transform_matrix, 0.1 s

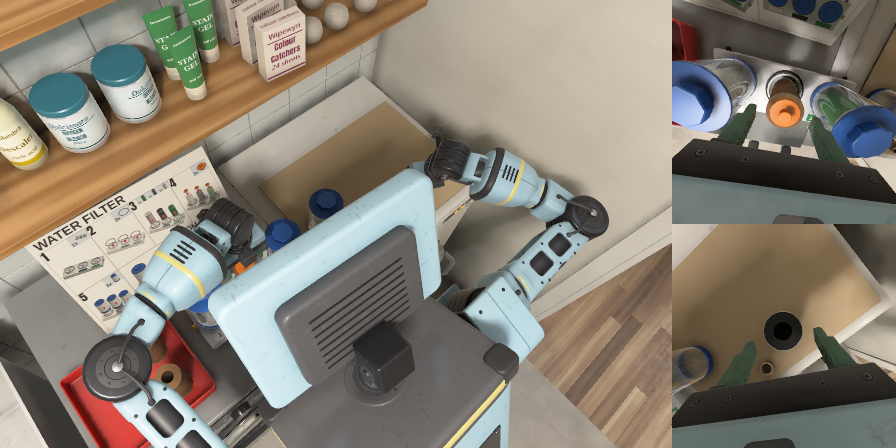R 398 -492 147, 35 -17 -92, -44 -90 0, 80. L 488 8 174, 0 0 -100, -2 -100 0, 74. Base. Camera 85 157 1164, 31 -34 -89, -66 -75 6
right matrix: 0.826 -0.443 0.348 0.398 -0.408 -0.897 -0.172 -0.492 0.389 0.000 -0.921 0.147; gripper: 0.080
left matrix: 1.000 -0.017 0.001 0.488 -0.017 -1.000 0.001 0.008 0.001 -0.001 -1.000 0.174; gripper: 0.074
base: 0.000 0.000 0.000

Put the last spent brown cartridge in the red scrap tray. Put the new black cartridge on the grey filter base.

right matrix: 0.826 -0.442 0.348 0.408 -0.407 -0.897 -0.173 -0.497 0.389 0.001 -0.921 0.121
left matrix: 1.000 -0.018 0.001 0.488 -0.018 -1.000 0.000 0.008 0.001 0.000 -1.000 0.140
